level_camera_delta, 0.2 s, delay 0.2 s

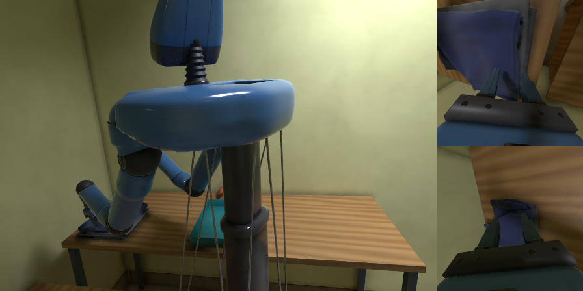R -469 562 1428, -43 87 24, 88 46 -9, 45. L -618 650 1186, -2 93 38, -34 35 -87, 46. Base. Camera 746, -2 25 97, 100 7 0

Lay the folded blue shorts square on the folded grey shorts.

R500500500 L501517507496486492500 B500500500
